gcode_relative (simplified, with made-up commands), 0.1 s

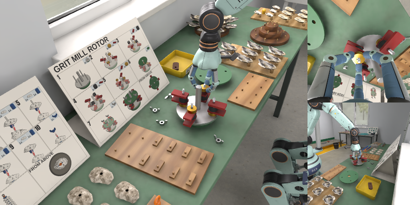R 442 163 838, 0 6 -100, 1 100 6, 25, tips 0 -20 146, 18 11 146, -18 11 146. Base. Camera 200 930 1441, 39 -66 -65, -88 -47 -6

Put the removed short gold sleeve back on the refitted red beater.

G91 G1 X0.1 Y0.3 Z-2.7 A-0.8 B0.2 C0.0 S10.9
